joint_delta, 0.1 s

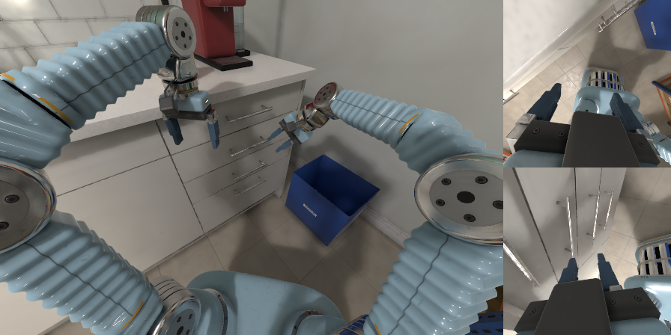R joints -27 23 -8 83 18 59 37, 551 12 741, 18 60 -78, -38 -69 -62, 39. L joints -17 2 5 81 -19 104 19, 394 219 835, 0 0 -100, 0 -100 0, 94. Torso joints 184. Camera 53 14 1092, 71 12 -69, 17 -99 0

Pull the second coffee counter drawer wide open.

R551557535512611376455497
